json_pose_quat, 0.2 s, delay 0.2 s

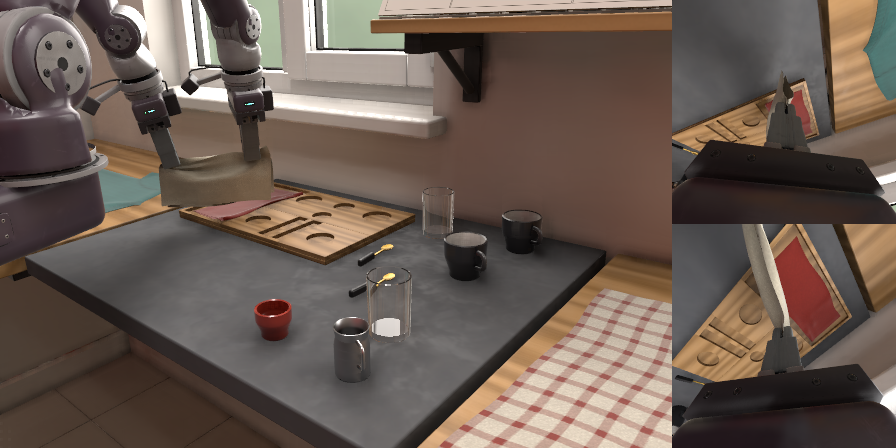R 516 -131 928, 18 10 -98, 70 68 20, 2. L 417 -29 931, 28 0 -96, 70 69 20, 2. Base. Camera -333 -745 1161, 83 44 -34, 45 -89 -4
{"right": {"position": [0.516, -0.131, 0.928], "rotation": [0.064, 0.390, 0.915, 0.080], "gripper": 0.002}, "left": {"position": [0.417, -0.029, 0.931], "rotation": [0.131, 0.392, 0.909, 0.054], "gripper": 0.002}, "base": [0.000, 0.000, 0.000]}

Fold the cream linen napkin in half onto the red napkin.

{"right": {"position": [0.573, -0.094, 0.924], "rotation": [0.071, 0.281, 0.950, 0.116], "gripper": 0.004}, "left": {"position": [0.452, -0.017, 0.926], "rotation": [0.142, 0.288, 0.942, 0.096], "gripper": 0.000}}
